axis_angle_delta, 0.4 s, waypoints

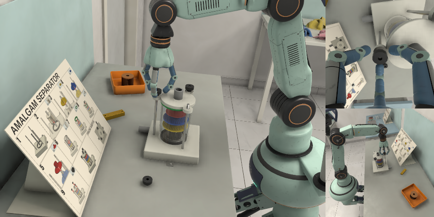R 442 42 210, 0 0 -100, -72 70 0, 39, tips 0 -28 146, 24 14 146, -24 14 147. Base. Camera 487 968 685, -6 -86 -51, -100 3 7

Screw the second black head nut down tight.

rotation: -0.01 -0.01 1.00 37.5; gripper: 3.1; thumb: 0.0 0.5 0.0; index: -0.4 -0.2 0.0; middle: 0.4 -0.2 0.0
base: 0.0 0.0 0.0
